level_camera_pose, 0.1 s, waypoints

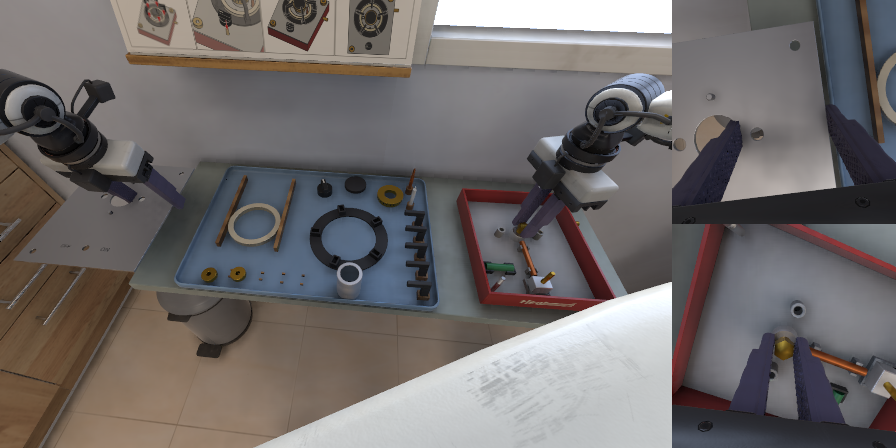R 375 466 360, 1 100 0, 15 0 -99, 20. L -351 427 394, 3 95 31, 99 0 -10, 81. Base. Head -20 52. Camera 516, 0 79 62, 100 0 0
R594617340501600500515500401020 L412607349503595531599500490081 B500500500 E500500

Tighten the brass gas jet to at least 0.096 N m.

R594616340500600500469500405018 L412606349503595531600500490071
